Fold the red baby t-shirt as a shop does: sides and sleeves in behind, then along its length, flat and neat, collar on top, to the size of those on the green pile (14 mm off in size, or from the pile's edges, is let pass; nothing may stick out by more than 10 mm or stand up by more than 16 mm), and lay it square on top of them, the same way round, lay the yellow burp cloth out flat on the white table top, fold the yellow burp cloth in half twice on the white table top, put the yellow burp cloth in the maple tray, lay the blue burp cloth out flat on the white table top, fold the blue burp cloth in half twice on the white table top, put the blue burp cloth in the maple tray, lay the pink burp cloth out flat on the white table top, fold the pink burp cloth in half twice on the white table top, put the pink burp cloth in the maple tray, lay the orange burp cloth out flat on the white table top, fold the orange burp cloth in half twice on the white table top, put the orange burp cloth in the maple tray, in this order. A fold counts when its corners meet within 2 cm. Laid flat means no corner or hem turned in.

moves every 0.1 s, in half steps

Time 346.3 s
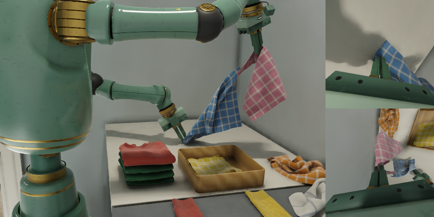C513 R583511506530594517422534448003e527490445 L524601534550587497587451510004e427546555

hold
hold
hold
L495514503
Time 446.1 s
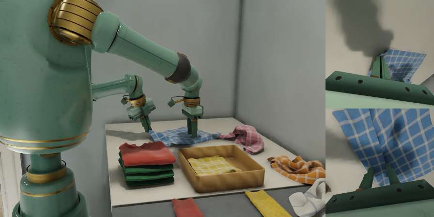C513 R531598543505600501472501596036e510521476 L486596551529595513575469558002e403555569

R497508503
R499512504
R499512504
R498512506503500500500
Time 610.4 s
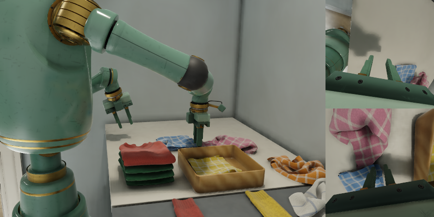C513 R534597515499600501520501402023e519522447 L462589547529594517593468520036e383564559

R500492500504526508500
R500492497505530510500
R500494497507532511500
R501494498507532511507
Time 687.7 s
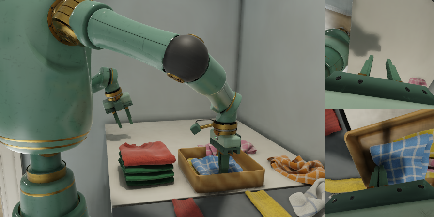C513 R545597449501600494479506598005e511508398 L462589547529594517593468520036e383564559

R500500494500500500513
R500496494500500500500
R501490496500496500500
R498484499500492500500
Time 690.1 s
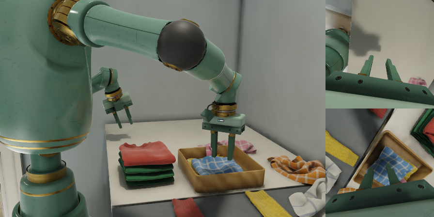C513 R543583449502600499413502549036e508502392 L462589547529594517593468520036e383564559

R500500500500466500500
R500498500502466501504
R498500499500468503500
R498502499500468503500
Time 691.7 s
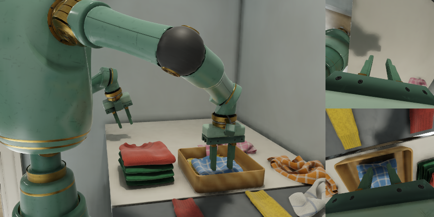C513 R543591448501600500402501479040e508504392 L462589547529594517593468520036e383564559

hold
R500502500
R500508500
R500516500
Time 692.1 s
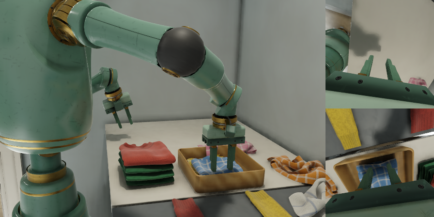C513 R543592448501600500402501479040e508505393 L462589547529594517593468520036e383564559

R500522503
R500526503
R502528501
R500528503
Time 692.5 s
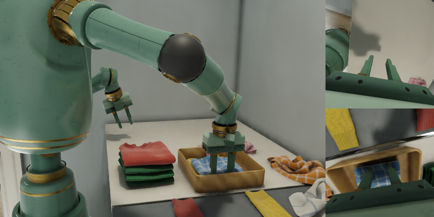C513 R544598448500600500402500479040e509508395 L462589547529594517593468520036e383564559

R500524503
R500518500
R500512500
hold
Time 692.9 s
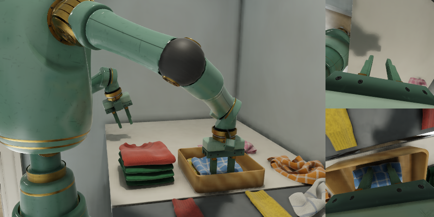C513 R544601449500600500402500479040e509510396 L462589547529594517593468520036e383564559

hold
R498504499
R498502499
hold
R501502496
R501502493
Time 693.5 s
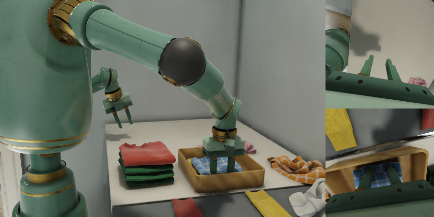C513 R544601448500600500402500479040e509510396 L462589547529594517593468520036e383564559

R501502490
R500502487
R502502488
R502500488
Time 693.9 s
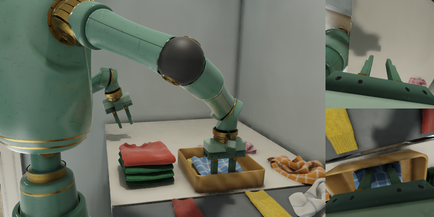C513 R544601446500600500402500479040e509509395 L462589547529594517593468520036e383564559

hold
hold
hold
hold
hold
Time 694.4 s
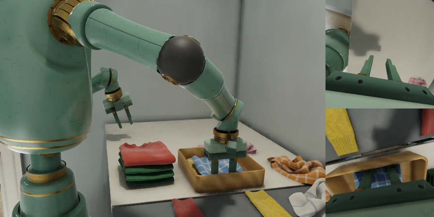C513 R544601445501600500402501479040e508509394 L462589547529594517593468520036e383564559

R500492500
R498484499
R500480500
R499482502
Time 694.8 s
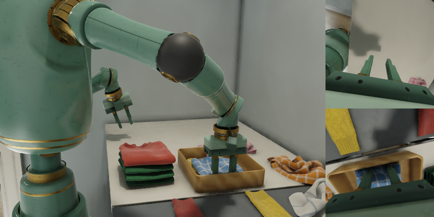C513 R544598445501600500402501479040e508508393 L462589547529594517593468520036e383564559

R499484502
R499488502
R499494504
R498498509
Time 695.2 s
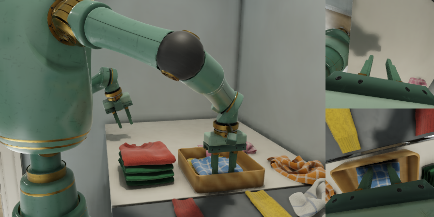C513 R544596446501600500402501479040e508507393 L462589547529594517593468520036e383564559

R498500512
R498500512
hold
R497498503
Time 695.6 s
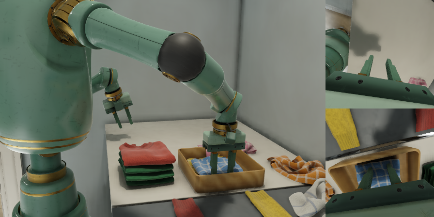C513 R544596448501600500402501479040e509507394 L462589547529594517593468520036e383564559

hold
hold
R500502500
R500508500
R499516502
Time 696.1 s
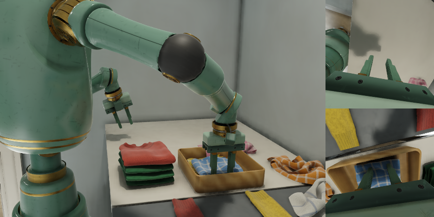C513 R544597448500600500402500479040e509508394 L462589547529594517593468520036e383564559

R497520500
R498522499502500501500
R500520500
R500518500
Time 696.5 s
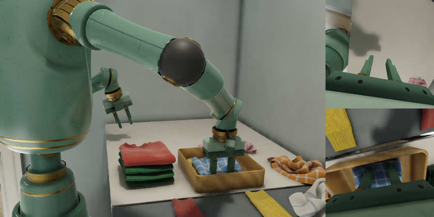C513 R543601448500600501402500479040e509510396 L462589547529594517593468520036e383564559

R498516499
R498510499
R498508499
R500506500
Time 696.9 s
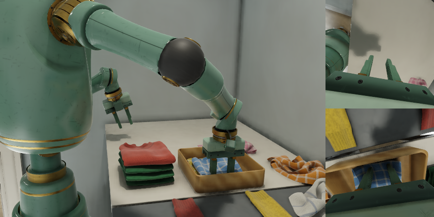C513 R543601448499600501402500479040e509510396 L462589547529594517593468520036e383564559

hold
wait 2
R498504499498500499495
hold
R500506500
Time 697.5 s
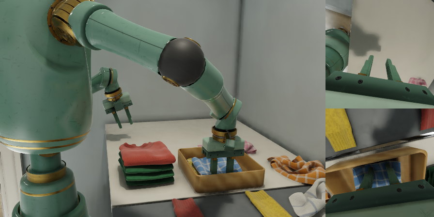C513 R543601448500600501402500479035e509510396 L462589547529594517593468520036e383564559

hold
R500504500500500500494
hold
R502504501500500500495
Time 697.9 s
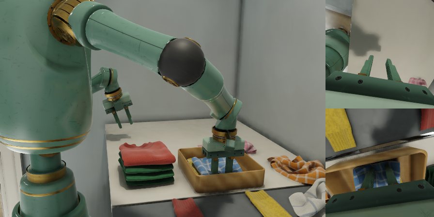C513 R543601448499600501402499479025e509510396 L462589547529594517593468520036e383564559

hold
R500506500498500499495
hold
R500504500500500500494
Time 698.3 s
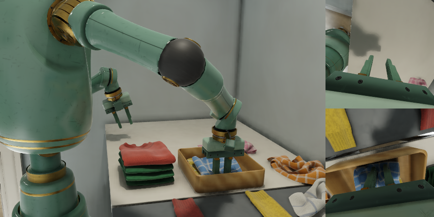C513 R543601448499600500402499479020e509510396 L462589547529594517593468520036e383564559

hold
R502504501501500498495
hold
R500506500498500499497
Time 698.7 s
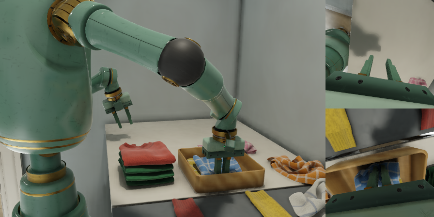C513 R543601448499600501402500479010e509510396 L462589547529594517593468520036e383564559

hold
hold
R499504502
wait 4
R498506499
hold
hold
R500504500
hold
R499506502
hold
hold
hold
R498504499
hold
hold
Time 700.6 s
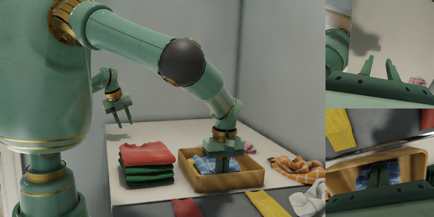C513 R544601448500600500402500479005e509510396 L462589547529594517593468520036e383564559

hold
R500506500
hold
hold
hold
hold
R498504499
hold
hold
hold
R499506502
hold
hold
hold
hold
R498504499
hold
hold
hold
R499506502
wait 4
R498504499
hold
hold
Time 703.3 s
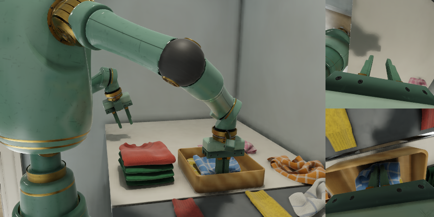C513 R543601448500600500402500479005e509510396 L462589547529594517593468520036e383564559

hold
R499506502
hold
hold
hold
hold
R498504499
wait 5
R499496502
R499488504
R499478507500500500495
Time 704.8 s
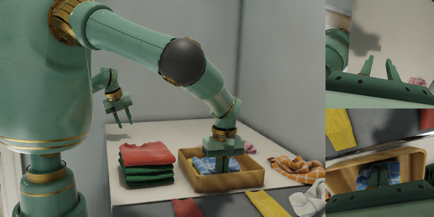C513 R543600448500600500402500479004e509510396 L462589547529594517593468520036e383564559

R498472506
R498470506
R499470504
R499472504
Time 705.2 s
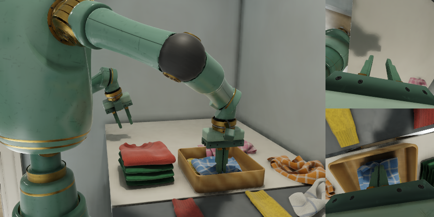C513 R543593450500600500402500479002e509507394 L462589547529594517593468520036e383564559

R499478504
R499488502
hold
hold
hold
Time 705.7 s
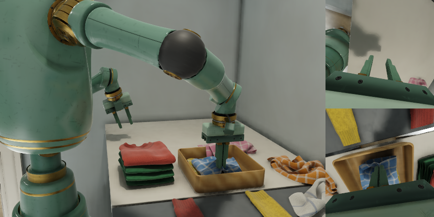C513 R543591450500600500402500479002e509506394 L462589547529594517593468520036e383564559

R499502504
R496504507
R497508510498498499500
R498510512
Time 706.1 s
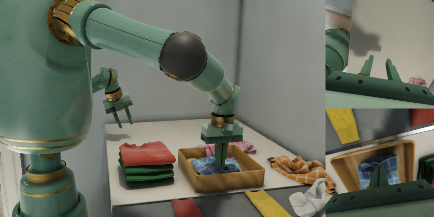C513 R543592452500600500402500479002e509507395 L462589547529594517593468520036e383564559

R498512509
R498514506
R497514503
R497514500
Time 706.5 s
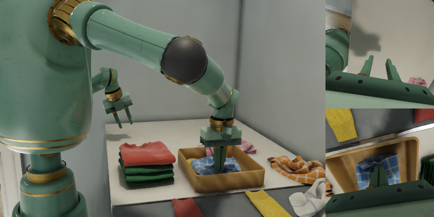C513 R542595453500600500402500478002e510509397 L462589547529594517593468520036e383564559

R498514499
R498510499
R500504500501500498500
hold
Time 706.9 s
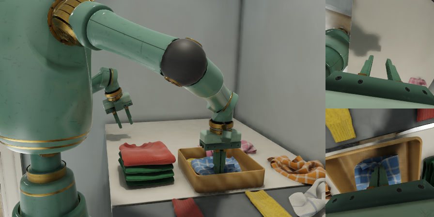C513 R542597453501600500402501478002e510510397 L462589547529594517593468520036e383564559

hold
R498500499
R498500499500500500515
R500500500500500500508
R500500500500500500505
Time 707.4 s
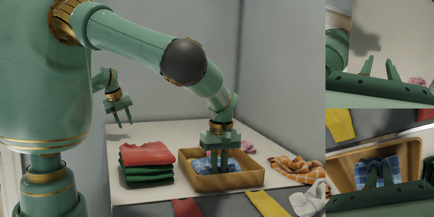C513 R542597453501600500402501478012e510510397 L462589547529594517593468520036e383564559

R502502501
R502502501499500502513
hold
R500498500502502501500
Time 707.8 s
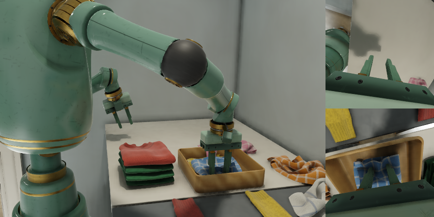C513 R543598453500600500402500478036e510511397 L462589547529594517593468520036e383564559

R500490500
R500480500500500500500
R500464500
R500454500
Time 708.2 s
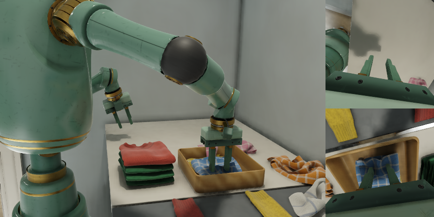C513 R543595453500600500402500479036e510508396 L462589547529594517593468520036e383564559

R499450502501498498500
R499450504501496498500
R499452517501492498500
R503450531504488495500
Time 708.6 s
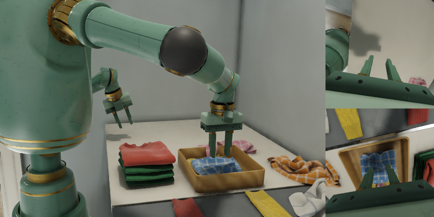C513 R543582455501600501403502476036e509504394 L462589547529594517593468520036e383564559

R502452544504488495500
R500452555504488495500
R504456564505486494500
R504464569505486494500
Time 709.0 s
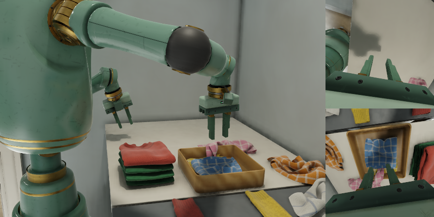C513 R543573465505600504406506467036e512504398 L462589547529594517593468520036e383564559

R504476566504488495500
R502488562504488495500
R503494558504488495500
R507496553502488494500
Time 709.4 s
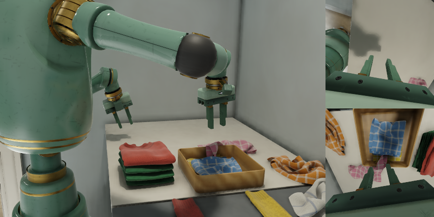C513 R545568481508599508410511458036e517508408 L462589547529594517593468520036e383564559

R506498552502488494500
R506500549504488495500
R507498548505490494500
R508498546502490494500
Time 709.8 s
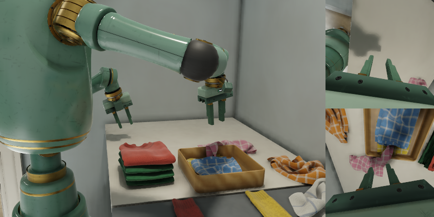C513 R546568492511599512415515450036e519511416 L462589547529594517593468520036e383564559

R506498542502490494500
R506500539504492495500e507502529
R507500535503494497500
R507500529503494497500
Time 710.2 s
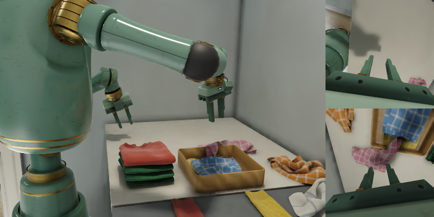C513 R548568501513598514419519445036e521512424 L462589547529594517593468520036e383564559

R503502515
R500500506
hold
hold
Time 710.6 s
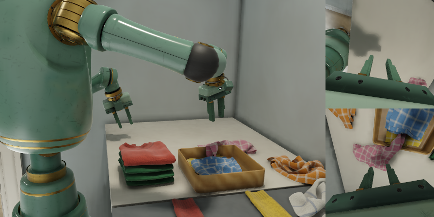C513 R549568503514598515420520444036e521512426 L462589547529594517593468520036e383564559

R503498500500506500500
R508498499502512501500
R510500501503516500500
R510500501503520500500
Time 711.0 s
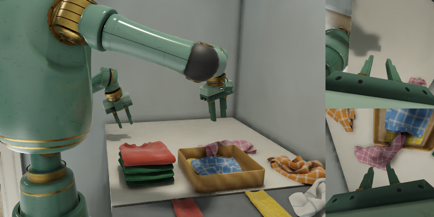C513 R550569503515598515414520452036e521512426 L462589547529594517593468520036e383564559

R510502501504520501500
R512500502504522501500
R514502502503524503500
R516502500503524503500
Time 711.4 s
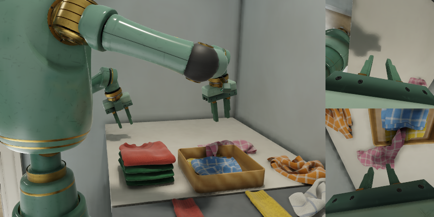C513 R553569504516598515407520469036e522513427 L462589547529594517593468520036e383564559

R514504502504526501500
R514504502504528501500
R517504501504528501500
R519504503504528501500
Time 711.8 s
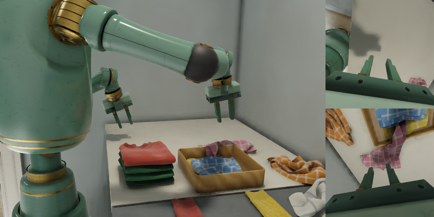C513 R557570504518597514402519490036e522513428 L462589547529594517593468520036e383564559

R519506503504530501500
R519508503504530501500
R517510501507530501500
R517510501507532501500
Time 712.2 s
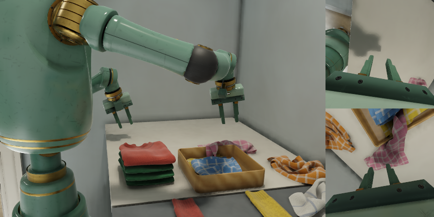C513 R561572504520597514403518514036e522514430 L462589547529594517593468520036e383564559

R520510501504532501500
R521512502504532501500
R519512503506532502500
R517512501506532502500
